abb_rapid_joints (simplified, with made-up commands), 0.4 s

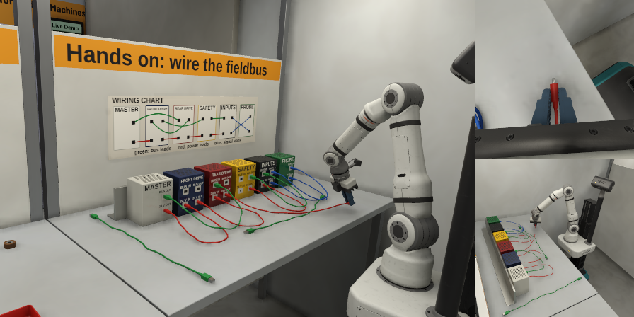R joints 28 11 125 -37 51 117, 358 -278 39, -23 -41 -88, -87 49 0, 11. Torso joints 382. Base. Camera -142 1169 510, 59 -78 -21, -79 -61 6
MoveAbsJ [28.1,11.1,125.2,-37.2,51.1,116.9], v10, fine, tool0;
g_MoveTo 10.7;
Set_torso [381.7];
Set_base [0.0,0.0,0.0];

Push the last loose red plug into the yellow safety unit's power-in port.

MoveAbsJ [19.4,7.3,124.0,-36.5,51.8,107.6], v200, fine, tool0;
g_MoveTo 0.0;
